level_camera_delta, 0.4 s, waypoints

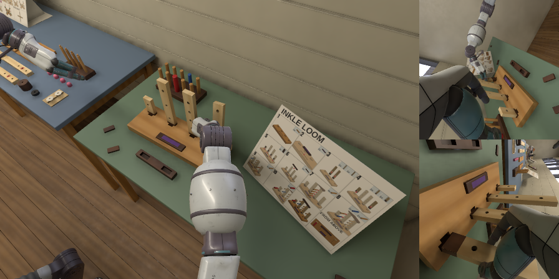R 6 722 583, 48 62 61, -84 13 53, 23, tips 22 28 153, 23 86 155, 9 56 78. L -520 557 720, 44 82 38, -75 10 66, 37, tips 21 -19 153, 21 -97 155, 9 -54 93. Base. Camera 1637, -2 81 59, 100 3 0

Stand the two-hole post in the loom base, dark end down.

R496500493511499495485t503526493i504475493m500500500 L500500500t500500500i500500500m500500500
